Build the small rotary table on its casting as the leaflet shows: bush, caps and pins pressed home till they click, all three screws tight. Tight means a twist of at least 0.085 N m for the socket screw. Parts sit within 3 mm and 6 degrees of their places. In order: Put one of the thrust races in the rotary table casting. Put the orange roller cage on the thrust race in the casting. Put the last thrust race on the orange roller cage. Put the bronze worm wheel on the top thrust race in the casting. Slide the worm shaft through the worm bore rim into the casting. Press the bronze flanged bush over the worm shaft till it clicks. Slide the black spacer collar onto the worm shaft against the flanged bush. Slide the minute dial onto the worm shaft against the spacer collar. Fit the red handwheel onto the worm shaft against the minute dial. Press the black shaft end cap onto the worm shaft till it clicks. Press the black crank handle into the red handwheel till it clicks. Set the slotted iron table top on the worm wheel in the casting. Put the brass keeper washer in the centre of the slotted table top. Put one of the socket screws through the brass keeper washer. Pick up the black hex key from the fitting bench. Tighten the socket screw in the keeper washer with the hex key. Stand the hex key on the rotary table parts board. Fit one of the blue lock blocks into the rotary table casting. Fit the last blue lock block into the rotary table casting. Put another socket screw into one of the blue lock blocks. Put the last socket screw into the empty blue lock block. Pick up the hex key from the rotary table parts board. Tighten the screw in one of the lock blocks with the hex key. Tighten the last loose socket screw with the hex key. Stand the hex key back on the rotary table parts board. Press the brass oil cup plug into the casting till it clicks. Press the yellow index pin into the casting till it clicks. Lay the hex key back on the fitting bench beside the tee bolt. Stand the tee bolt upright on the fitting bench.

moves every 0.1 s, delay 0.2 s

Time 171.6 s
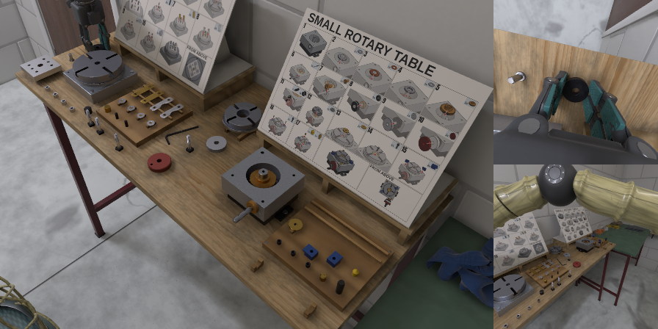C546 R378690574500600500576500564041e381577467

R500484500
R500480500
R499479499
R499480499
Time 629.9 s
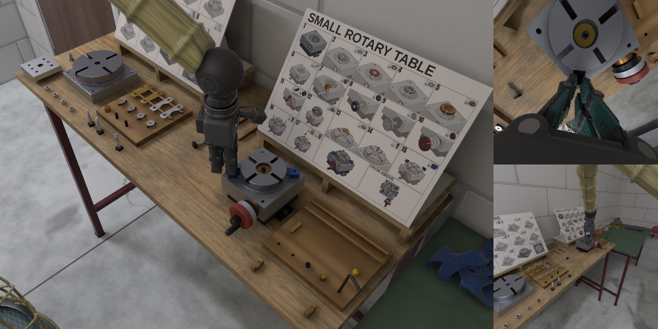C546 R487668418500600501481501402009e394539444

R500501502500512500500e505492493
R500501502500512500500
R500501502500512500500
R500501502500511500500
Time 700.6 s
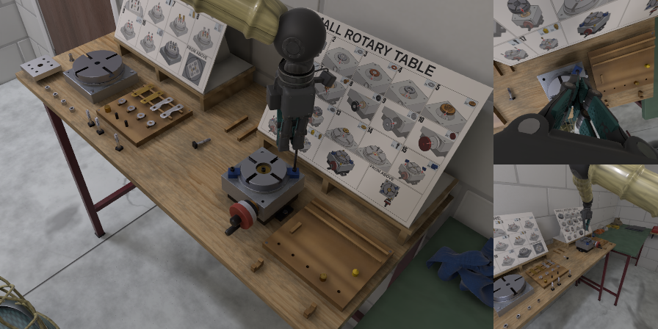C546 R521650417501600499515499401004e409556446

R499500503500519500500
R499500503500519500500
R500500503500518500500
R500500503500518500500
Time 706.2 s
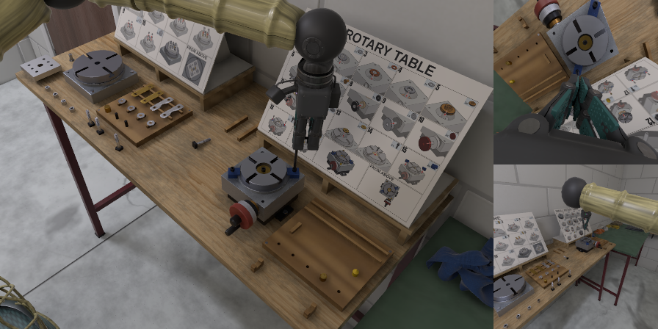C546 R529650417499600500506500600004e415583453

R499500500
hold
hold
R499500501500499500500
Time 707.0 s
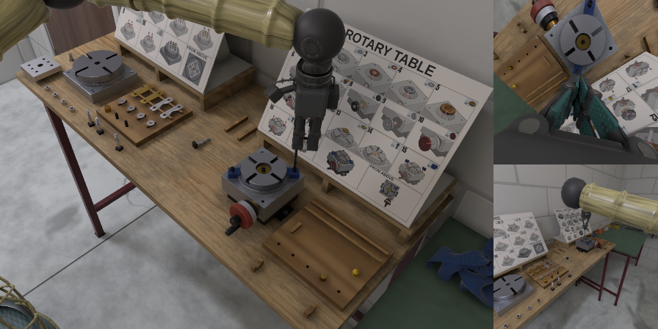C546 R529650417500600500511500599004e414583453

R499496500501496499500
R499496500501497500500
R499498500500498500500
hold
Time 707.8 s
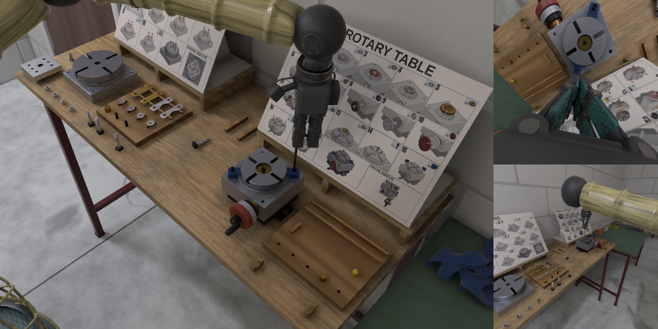C546 R529648417500600500503500600004e414582453

hold
R499499501
R499499501
hold
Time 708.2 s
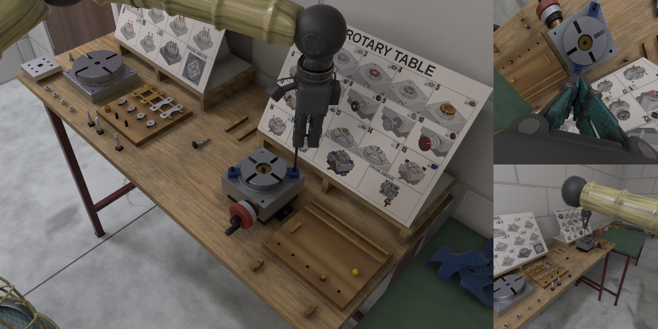C546 R529648417500600500503500600004e414581453

hold
R500500501500496500500
R500500501500492500500
R499499502500485500500
R499499503500477500500
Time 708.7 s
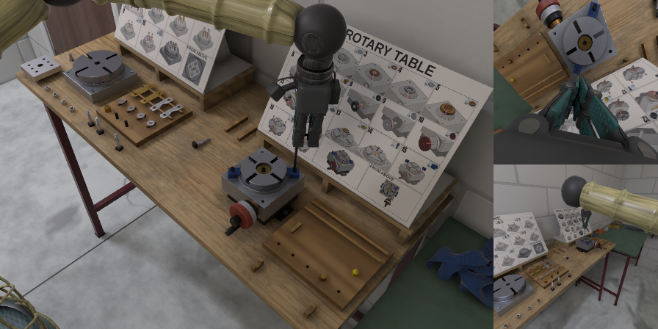C546 R529648417500600500501500600004e414581453

R498499504500471500500
R498499504500467500500
R497499504500465500500
R497500504500465500500
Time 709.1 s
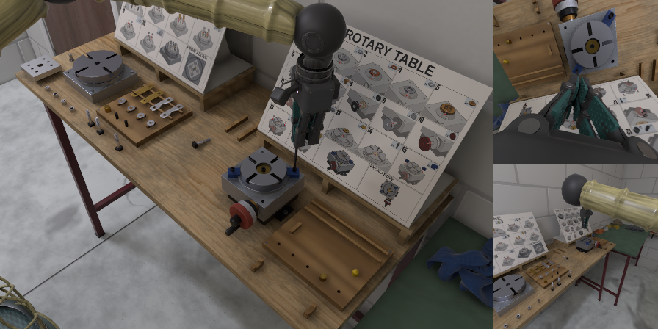C546 R529648419500600500469500595004e414580452

R496500504500466500500
R496499504500466500500
R496499503500466500500
R495499502500466500500
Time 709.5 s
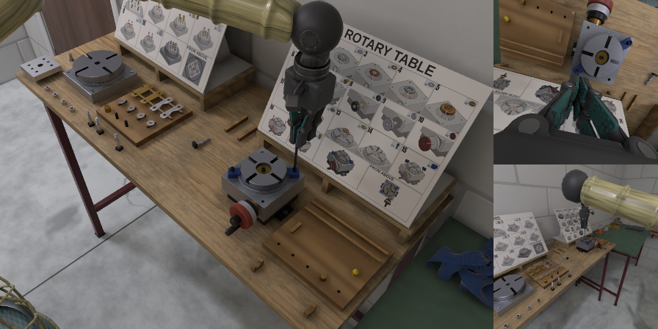C546 R527648420500600500425500567004e412577452

R495500501500466500500
R495500501500465500500
R495499500500465500500
R495499499500465500500
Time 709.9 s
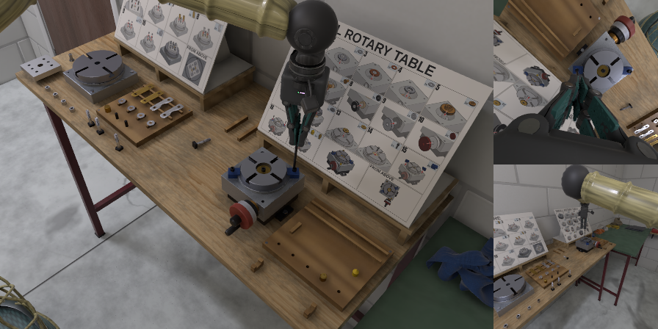C546 R525648421500600500402500520004e411573452

R495499499500465500500
R496499498500465500500
R496499498500466500500
R496499497500466500500
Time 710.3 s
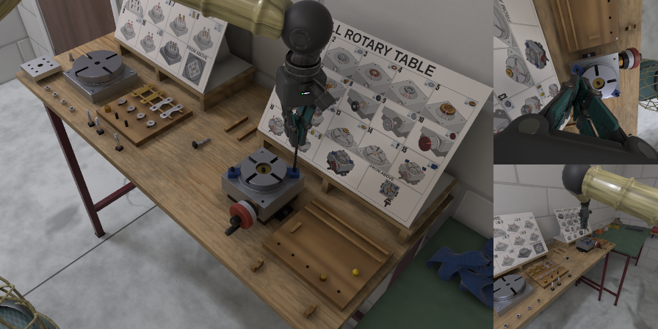C546 R524648421500600500405500468004e409568451

R496499497500465500500
R496499496500465500500
R497499496500466500500
R498499496500466500500
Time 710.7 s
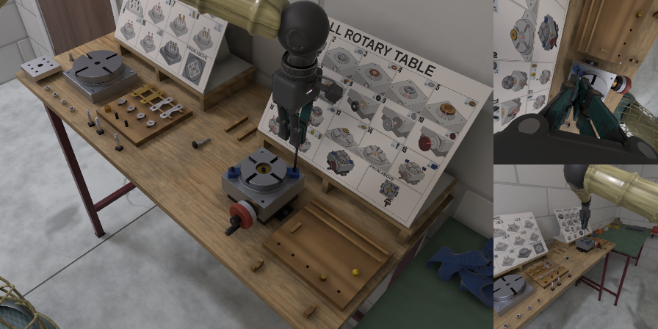C546 R522648420500600500435500424004e409563450

R498500496500465500500
R498499496500465500500
R500498495500465500500
R500499495500466500500
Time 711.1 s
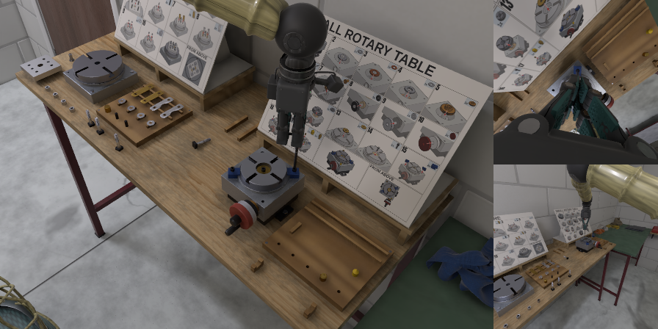C546 R521648418500600500482500402004e409558447

R501500495500465500500
R501500496500465500500
R502499497500466500500
R502499497500466500500
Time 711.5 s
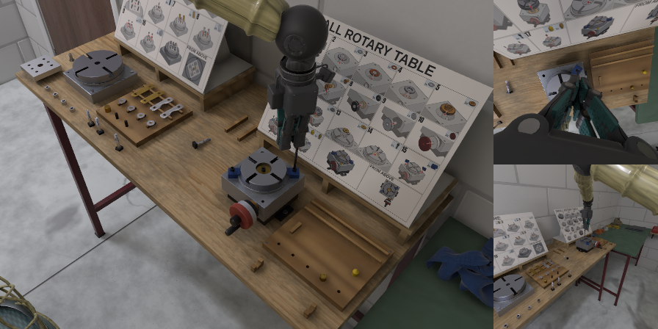C546 R521648416500600500534500406004e410552443

R502499497500465500500
R503499497500465500500
R503500497500466500500
R505499498500465500500
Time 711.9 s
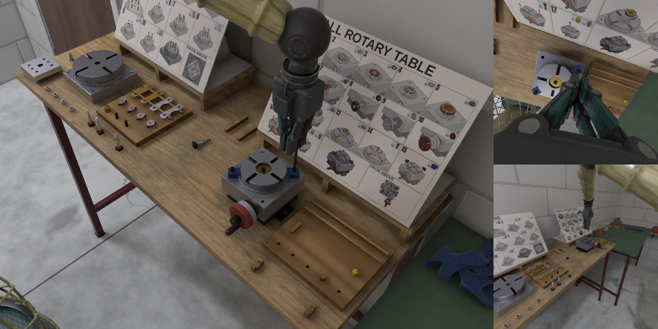C546 R522648414500600500577500436004e413547438

R504499500500465500500
R504499500500466500500
R504499500501466500500
R504499500501466500500
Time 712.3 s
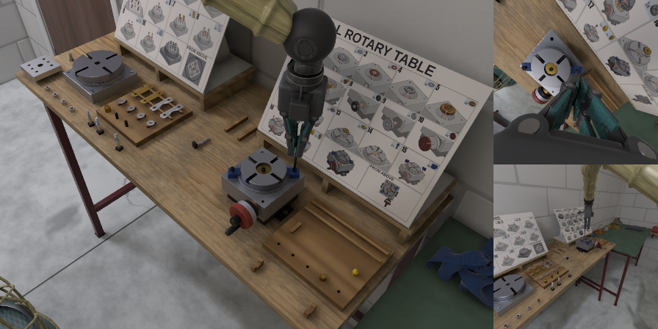C546 R524648414500600500599500484004e416541431

R504499501500469500500
R503499501500474500500
R502500502500481500500
R501499501500489500500
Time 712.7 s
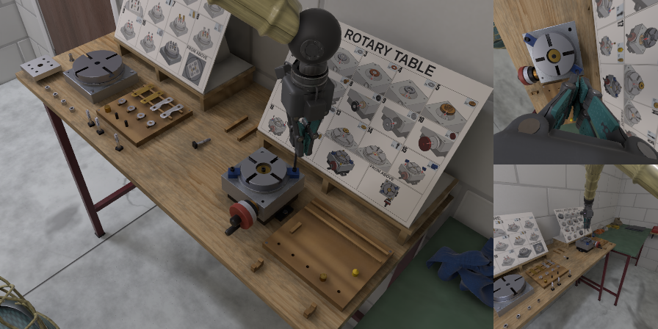C546 R526648414500600500594500533004e419537424

R500499501500495500500
R500499499
hold
hold
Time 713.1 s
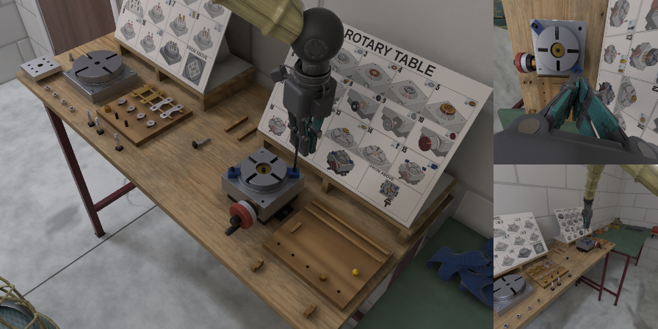C546 R527648414500600500586500551004e420535422

R499500502
hold
R499499501
hold
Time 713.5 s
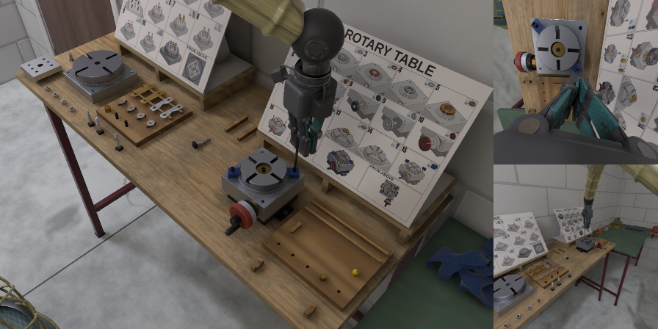C546 R527648414500600500586500551004e420535422

hold
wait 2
R499500500
R499500499
R499500499
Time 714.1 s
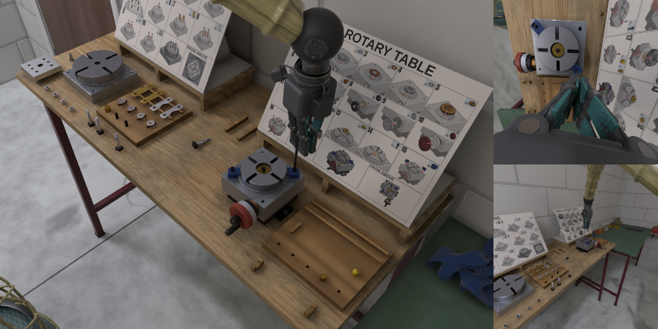C546 R527648414500600500586500551004e420535422

R499501499
hold
R500501500
hold
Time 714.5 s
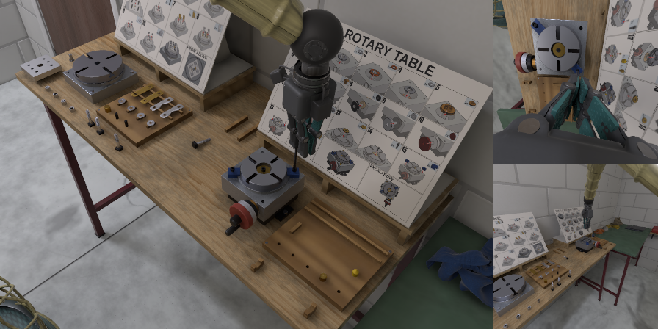C546 R527649414500600500586500551004e420535422

R500501500
R499501500
R499501500
R499502500
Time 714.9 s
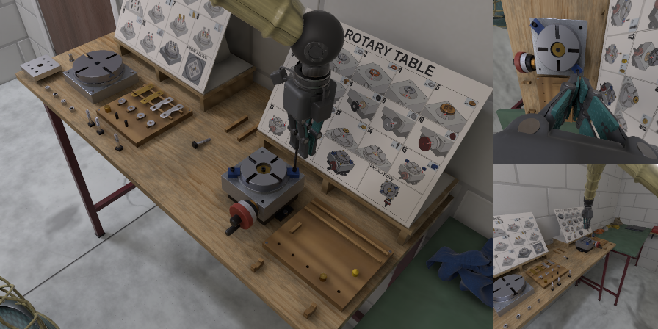C546 R527649414499600500586500551004e421536422

R500502499
hold
hold
hold
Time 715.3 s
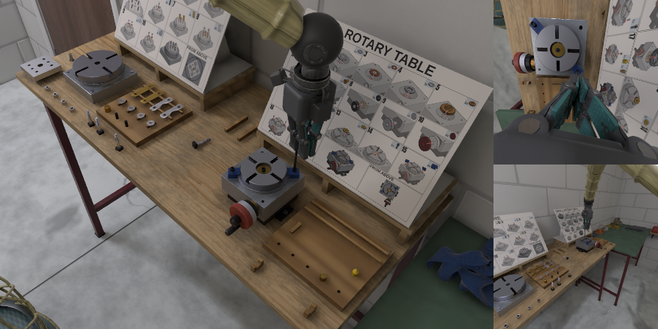C546 R527650414499600501586500551004e421536421

hold
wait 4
R499500499499502500500
R499500499499504500500
R499501499499508500500
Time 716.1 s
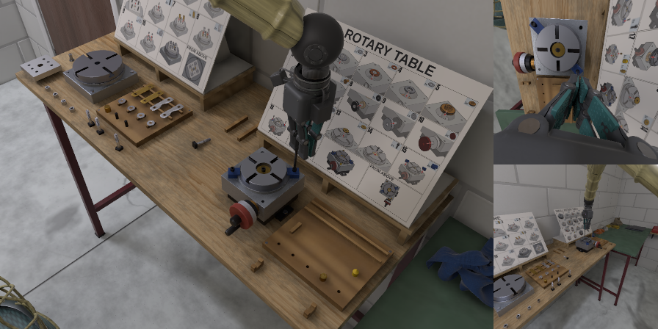C546 R527650414499600501586500551004e421536421

R498501499499512500500
R497501500499515500500
R497501500499518500500
R497501500499519500500
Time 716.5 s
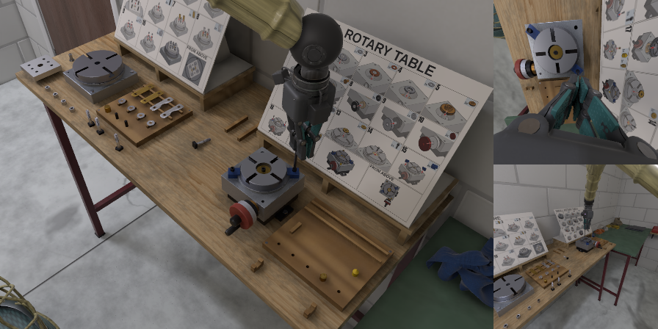C546 R526650413499600501592500538004e421537423

R497501500499519500500
R497501500499519500500
R497501500500519500500
R497501500500519500500
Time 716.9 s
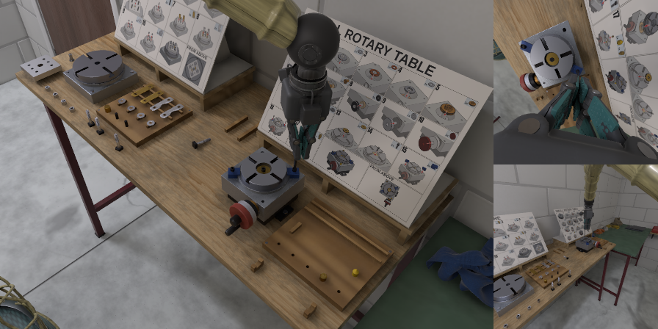C546 R525650413500600500599500511004e418539427

R497501501499519500500
R497501501499519500500
R497501501499519500500
R497501500500519500500
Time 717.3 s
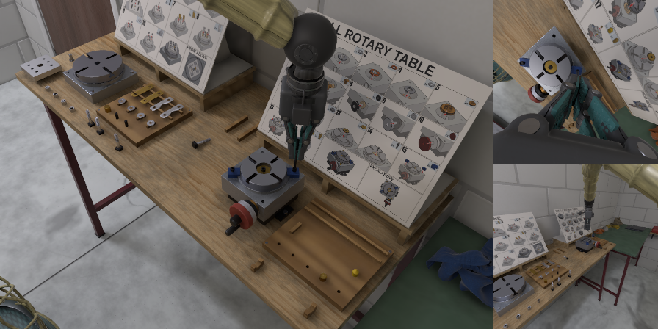C546 R524650413500600500599500483004e417542431

R497501500500518500500
R497501502499519500500
R498501502499519501500
R498501501499519501500
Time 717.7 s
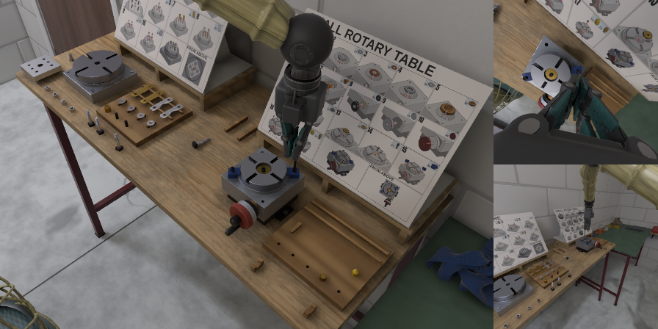C546 R523650413500600501590500456004e415545435

R498501500500519500500
R497501501500519500500
R498501502499519500500
R498501501499519500500
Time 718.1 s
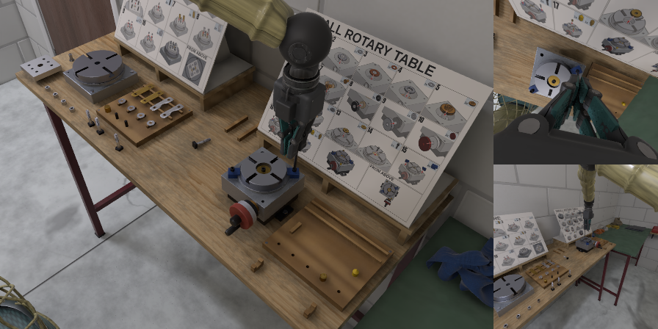C546 R522650414500600501574501432004e413548438

R498501502499519500500
R498501502499519500500
R498501502499519500500
R498501501500519500500
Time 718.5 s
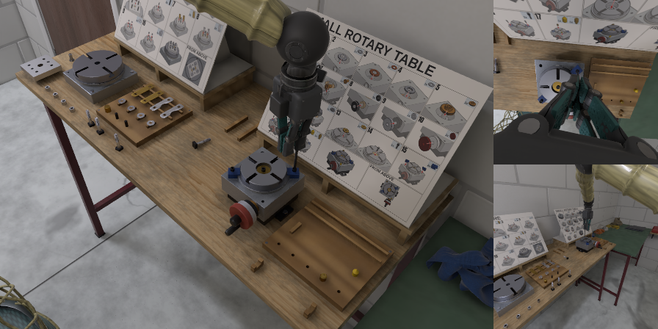C546 R522650415500600500552500415004e412551441

R499501501500519500500
R499501503499519501500
R499501503499518501500
R499501502499519500500
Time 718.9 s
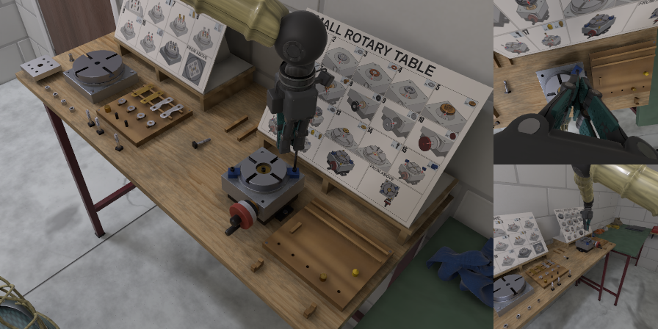C546 R521650416500600501526501403004e410554444

R499501502500519500500
R499501502500519500500
R499501503499518500500
R500501503499518500500
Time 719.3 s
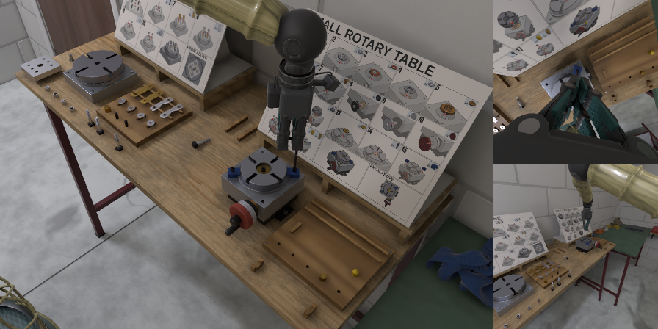C546 R521650417500600501497501400004e410558446

R501501502500519501500
R501501502500519501500
R500501502500518500500
R500501503499516499500
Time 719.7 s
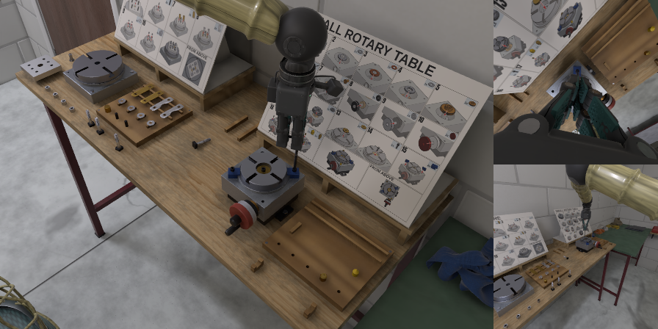C546 R521650418499600500470500405004e409561448

R500501502499514500500
R500501501500510500500
R500501500500506500500
R500501500500503500500
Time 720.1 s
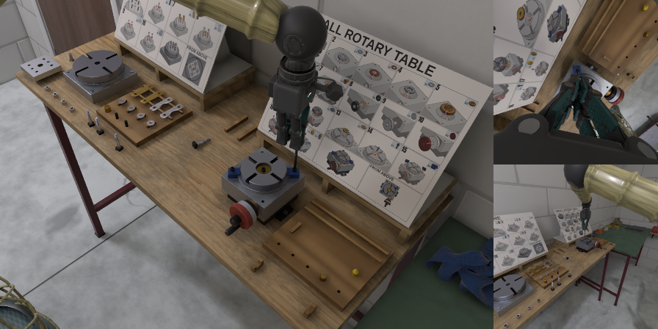C546 R521650419500600500449500414004e409563450

hold
hold
R500501500500502500500
R500501500500505500500
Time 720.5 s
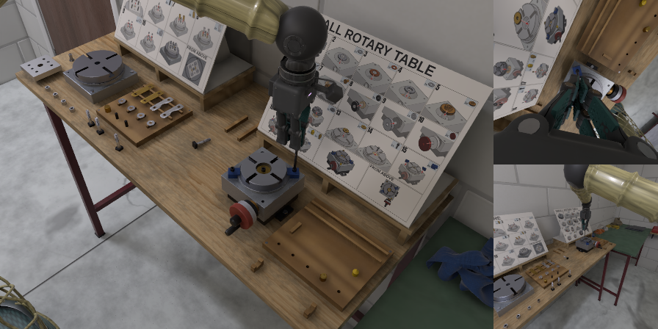C546 R522650419500600500446500416004e409564450

R500501501499508500500
R500501502499512500500
R501501501500515500500
R502501500500518501500
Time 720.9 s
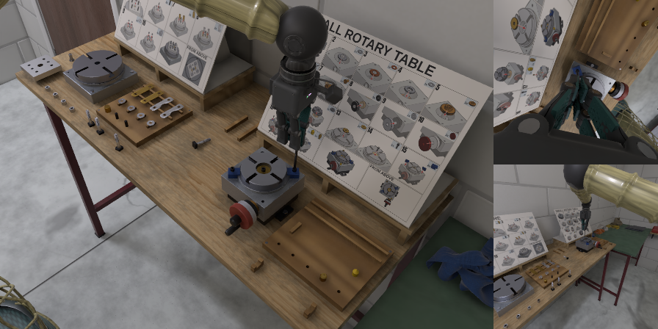C546 R522650419500600500438500422004e409564450

R502501501500519501500
R502501502499519500500
R502501502499519500500
R502501500500519500500
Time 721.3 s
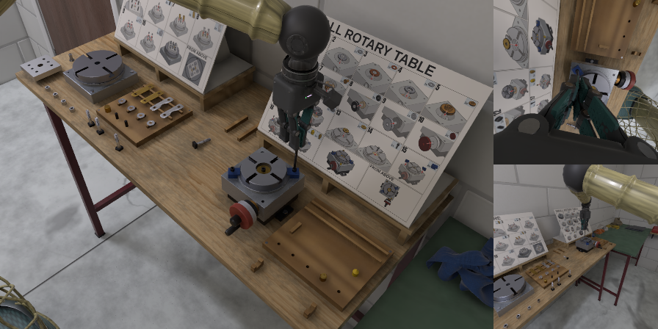C546 R523650420499600501420500441004e409567451

R502501500500518500500
R502501500500519500500
R502501501499519500500
R502501501499519500500
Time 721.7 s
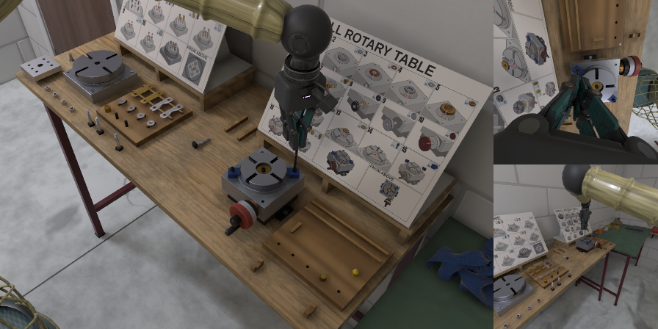C546 R524650421500600501406500465004e410569452

R502501500499519500500
R502501499500519500500
R502501499500518500500
R502501499500519500500
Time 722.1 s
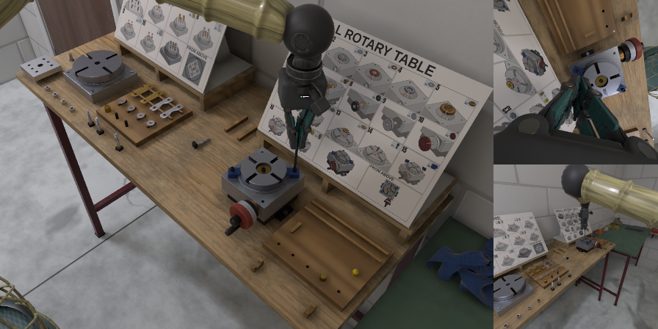C546 R525650421500600500400500493004e410572452

R502501500499519500500
R502501500499519500500
R502501499500519500500
R502501499500519500500
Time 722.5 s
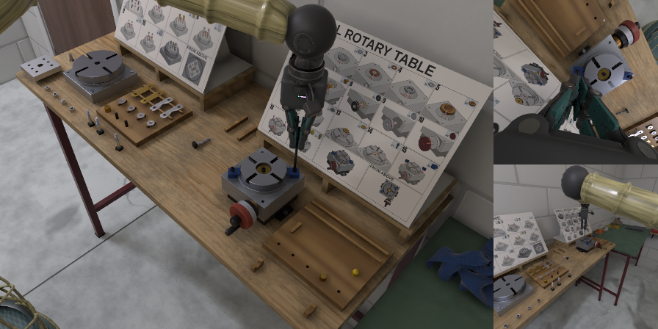C546 R526650421500600500402500522004e411574453

R501501499500518500500
R501501499499518500500
R501501499499519500500
R502501498500519501500
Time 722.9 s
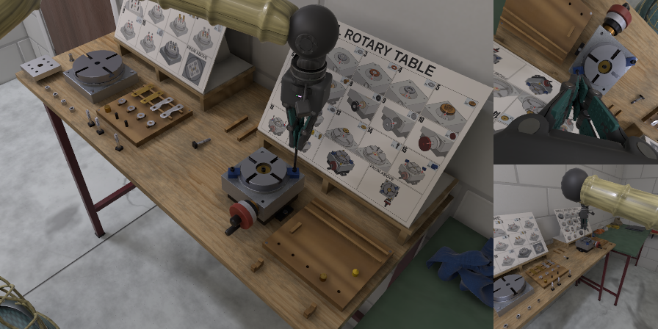C546 R527650420500600500412500548004e412576453

R502501498500519501500
R501501498500519500500
R501501498500518500500
R501501499499518500500
